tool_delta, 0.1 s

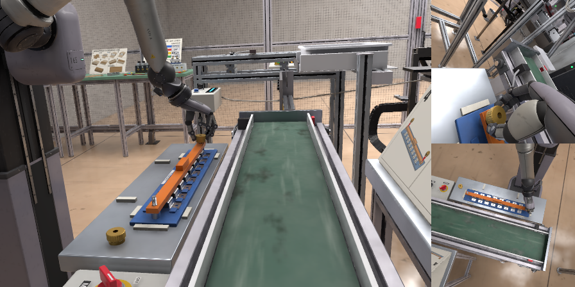R -54 246 989, -1 100 1, 95 1 32, 22, tips 10 20 104, 20 54 105, 5 55 105, -8 36 47. Base. Camera 1138, -1 26 96, 100 5 0

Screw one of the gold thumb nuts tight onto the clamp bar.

R498500500499499560485t506519495i499495499m500494498r500500500 B500500500
